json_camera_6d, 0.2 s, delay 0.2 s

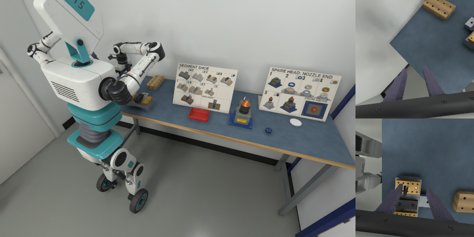R -367 -250 1237, 0 75 66, 37 -62 69, 66. L -611 -455 1253, 21 43 88, 55 69 -47, 44. Base. Camera 779, 0 -75 -67
{"right": {"position": [-0.367, -0.250, 1.237], "rotation": [-0.929, -0.245, 0.279, 0.371, -0.618, 0.693], "gripper": 0.066}, "left": {"position": [-0.611, -0.455, 1.253], "rotation": [0.810, -0.579, 0.092, 0.549, 0.694, -0.466], "gripper": 0.044}, "base": [0.000, 0.000, 0.000]}

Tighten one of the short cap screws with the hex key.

{"right": {"position": [-0.350, -0.269, 1.259], "rotation": [-0.932, -0.239, 0.272, 0.362, -0.621, 0.696], "gripper": 0.066}, "left": {"position": [-0.611, -0.455, 1.253], "rotation": [0.810, -0.579, 0.092, 0.549, 0.694, -0.466], "gripper": 0.044}, "base": [0.000, 0.000, 0.000]}
